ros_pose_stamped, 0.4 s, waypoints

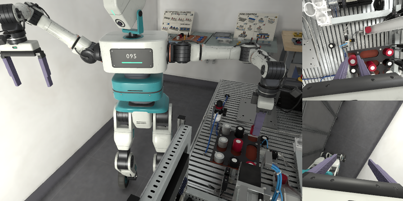R 385 -355 363, 0 0 -100, 0 -100 0, 128. L 370 542 161, 0 0 -100, 95 -32 0, 34. Base. Camera 1065 218 716, -84 -12 -52, -12 99 -4
right_pose: {position: {x: 0.3853, y: -0.3554, z: 0.3632}, orientation: {x: -1.000, y: 0.000, z: 0.000, w: 0.000}}
right_gripper: {position: 0.1280}
left_pose: {position: {x: 0.3700, y: 0.5417, z: 0.1612}, orientation: {x: 0.812, y: 0.584, z: 0.002, w: 0.001}}
left_gripper: {position: 0.0336}
base: {forward: 0.0000, left: 0.0000, turn_left: 0.000}

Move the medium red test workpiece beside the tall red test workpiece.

right_pose: {position: {x: 0.3858, y: -0.3555, z: 0.3629}, orientation: {x: -1.000, y: 0.000, z: 0.000, w: 0.000}}
left_pose: {position: {x: 0.4352, y: 0.5189, z: 0.1674}, orientation: {x: 0.812, y: 0.584, z: 0.001, w: 0.000}}
left_gripper: {position: 0.0246}
